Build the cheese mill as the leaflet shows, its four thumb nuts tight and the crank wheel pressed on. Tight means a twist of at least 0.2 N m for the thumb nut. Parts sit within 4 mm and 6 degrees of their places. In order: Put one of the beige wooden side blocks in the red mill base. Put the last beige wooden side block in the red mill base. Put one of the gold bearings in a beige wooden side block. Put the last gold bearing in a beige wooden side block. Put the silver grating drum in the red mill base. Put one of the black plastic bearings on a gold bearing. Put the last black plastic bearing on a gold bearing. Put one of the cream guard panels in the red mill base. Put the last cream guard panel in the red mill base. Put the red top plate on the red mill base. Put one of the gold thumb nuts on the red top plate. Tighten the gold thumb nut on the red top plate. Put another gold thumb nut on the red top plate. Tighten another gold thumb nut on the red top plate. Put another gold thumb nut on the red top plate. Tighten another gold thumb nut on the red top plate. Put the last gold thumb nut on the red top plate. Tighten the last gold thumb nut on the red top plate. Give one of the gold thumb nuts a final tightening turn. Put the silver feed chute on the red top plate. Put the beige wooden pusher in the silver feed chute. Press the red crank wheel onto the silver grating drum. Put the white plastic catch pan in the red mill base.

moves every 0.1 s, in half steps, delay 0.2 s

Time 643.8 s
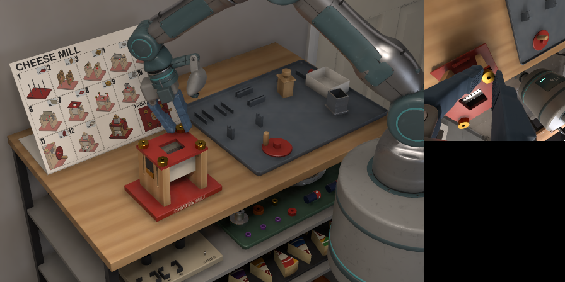C536 R488754611533594496594467491023e541640588

R503520497501508498500
R503520497501510498500
R503520497500512498500
R503520497499518498500
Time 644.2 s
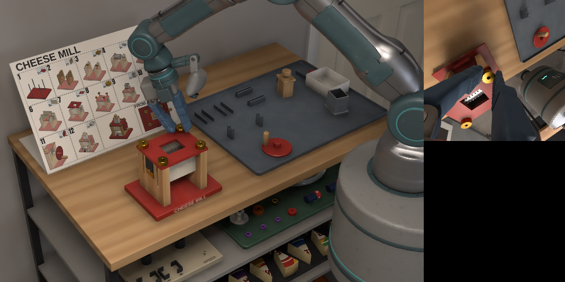C536 R488754611533594495593467486023e541640589

R503520495501522498500
R503520495501522497500
R503520497501518497500
hold
